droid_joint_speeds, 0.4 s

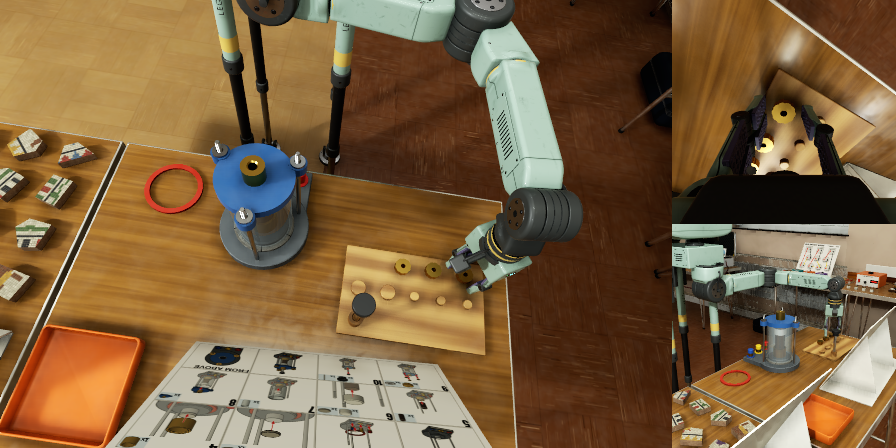R joints -86 91 90 83 89 90 67, 641 415 796, 0 0 -100, 89 45 0, 46. Torso joints 613. Base. Camera 883 134 1457, -43 4 -90, -8 99 8

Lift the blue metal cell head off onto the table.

[0.00, 0.16, -0.14, -0.01, -0.14, 0.15, 0.61, 0.62, 0.000, 0.000, 0.000, 0.000]
